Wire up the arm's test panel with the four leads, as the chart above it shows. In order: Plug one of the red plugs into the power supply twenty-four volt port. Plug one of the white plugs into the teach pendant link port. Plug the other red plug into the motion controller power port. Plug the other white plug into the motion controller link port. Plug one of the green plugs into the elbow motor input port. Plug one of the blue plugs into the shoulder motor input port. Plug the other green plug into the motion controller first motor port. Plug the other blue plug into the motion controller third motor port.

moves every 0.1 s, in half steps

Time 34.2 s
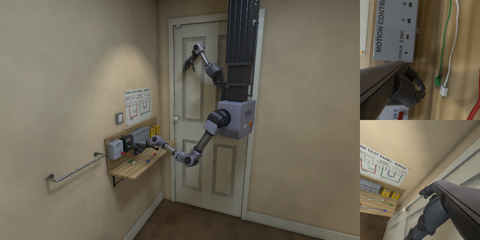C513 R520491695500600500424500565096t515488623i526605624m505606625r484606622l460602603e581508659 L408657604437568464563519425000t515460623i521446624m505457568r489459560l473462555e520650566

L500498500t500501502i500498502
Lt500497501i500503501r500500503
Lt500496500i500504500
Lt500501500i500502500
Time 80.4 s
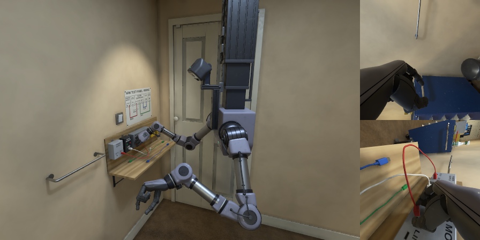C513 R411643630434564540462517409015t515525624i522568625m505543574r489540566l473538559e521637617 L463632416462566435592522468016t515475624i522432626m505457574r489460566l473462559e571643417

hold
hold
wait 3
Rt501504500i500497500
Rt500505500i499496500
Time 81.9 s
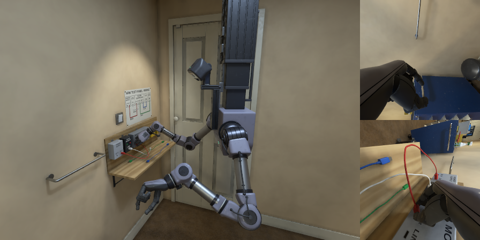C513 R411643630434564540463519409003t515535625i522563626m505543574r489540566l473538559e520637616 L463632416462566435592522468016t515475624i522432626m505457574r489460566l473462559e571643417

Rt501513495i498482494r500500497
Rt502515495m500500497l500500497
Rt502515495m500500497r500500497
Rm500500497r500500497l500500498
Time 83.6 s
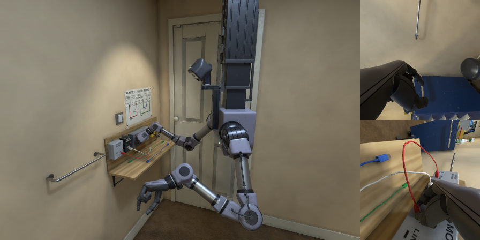C513 R409643630435563543460520410000t513538623i522560625m505545563r488542556l472540551e518636614 L464633416462566435592522468016t515475624i522432626m505457574r489460566l473462559e571643417

R493494502500500500500
R494498500501500502500
hold
R491496502
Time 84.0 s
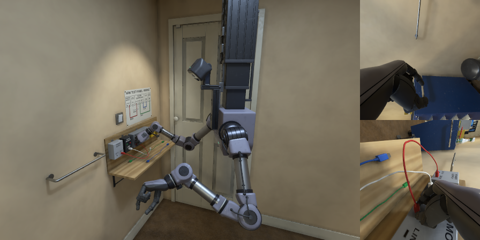C513 R409643630435563543460520411000t512539622i522561625m505545562r488542556l472540551e519637614 L463633416462566435592522468016t515475624i522432626m505457574r489460566l473462559e571643417

hold
hold
R489496501499498504500
R492498500
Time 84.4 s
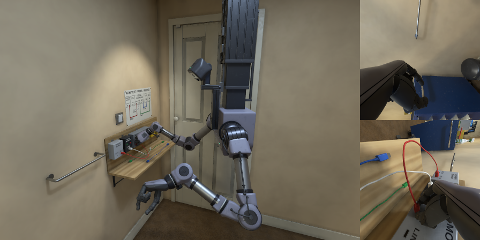C513 R409643630435562543460519410000t512539622i522561625m505545562r488542556l472540551e519637614 L463633416462566435592522468016t515475624i522432626m505457574r489460566l473462559e571643417

R496498499
hold
hold
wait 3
R499498498
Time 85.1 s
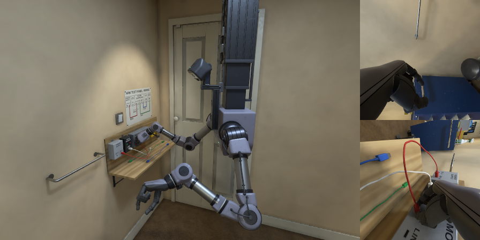C513 R409643630434562543460519410000t512539622i522561625m505545562r488542556l472540551e519638615 L463633416462566435592522468016t515475624i522432626m505457574r489460566l473462559e571643417

R503498497
hold
R501498496
hold
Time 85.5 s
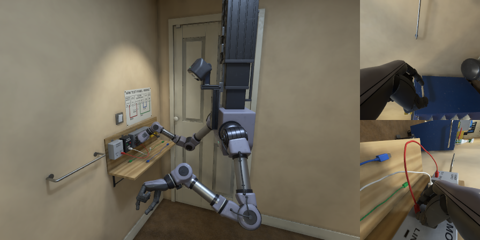C513 R409643630434562543460519410000t511539622i522560625m505545562r488542556l472540551e520638615 L463632416462566435592522468016t515475624i522432626m505457574r489460566l473462559e571643417

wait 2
Rt505519493i498479491
R499498498t501500500i500499500
R497498497t500499500i500501500
hold
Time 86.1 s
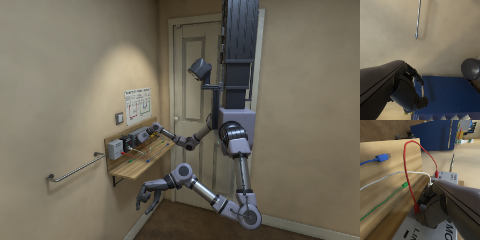C513 R409643630434562543460519410002t511536623i522562626m505545562r488542556l472540551e520638615 L463632416462566435592522468016t515475624i522432626m505457574r489460566l473462559e571643417

R496498499t500500499i500501499
R498494499
R503484497499506502500t500496500i500505500m500500501
R508470494497512503500t502490501i501508500m500499505r500499505l500499504
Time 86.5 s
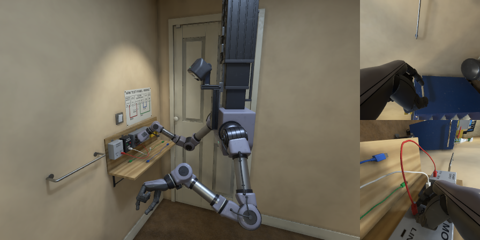C513 R409641630434561544457518411006t511534623i522566625m505545563r488542556l472540551e520638614 L463632416462566435592522468016t515475624i522432626m505457574r489460566l473462559e571643417

R518460495496522505500t503490502i501507500m500499506
R527456502493528508500t503493501i500502500m500500506r500499505l500499505
R534466512493534510500t502497501i500498500m500500506r500499505l500499504
R538482526493536510500m500500505r500499505l500499504
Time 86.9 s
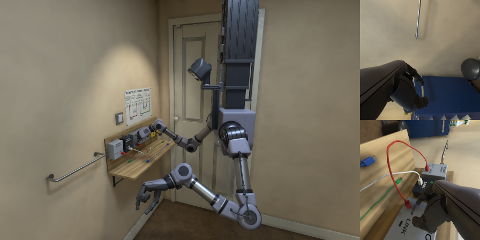C513 R415633631441560554439511421016t514525624i522569625m505544571r489540563l473538557e523641613 L463632416462566435592522468016t515475624i522432626m505457574r489460566l473462559e571643417

R539500538493538510500m500499504
R540516547493536510500t501500500
R540530556491538510500
R537538559491536508500
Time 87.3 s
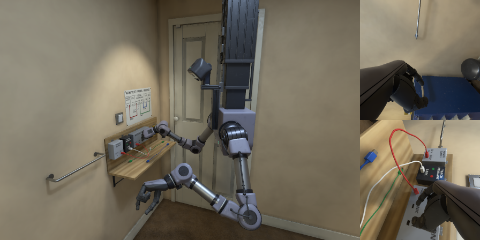C513 R424637642453560564420502440015t515525624i522568625m505543574r489540566l473538559e532645616 L463633416462566435592522468016t515475624i522432626m505457574r489460566l473462559e571643417

R532546561493538508500
R529550565493538508500
R523554563491538510500
R517554563491536510500
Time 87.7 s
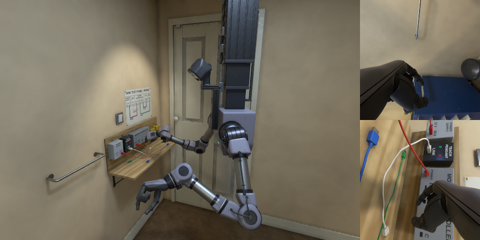C513 R430648655467562571407493463015t515525624i522568625m505543574r489540566l473538559e541647620 L463632416462566435592522468016t515475624i522432626m505457574r489460566l473462559e571643417

R511558564491538508500
R505556562494538507500
R498556562492536506500
R493550558492534506500
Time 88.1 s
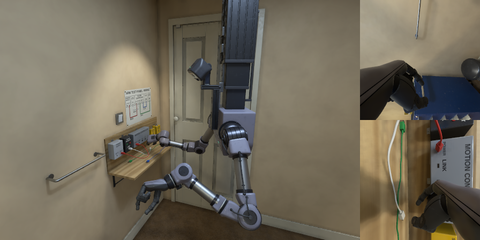C513 R432659668483566574401487489015t515525624i522568625m505543574r489540566l473538559e540647619 L463632416462566435592522468016t515475624i522432626m505457574r489460566l473462559e571643417

R490538549494528507500
R490528535496520505500
R493516517
R497506503500504500500
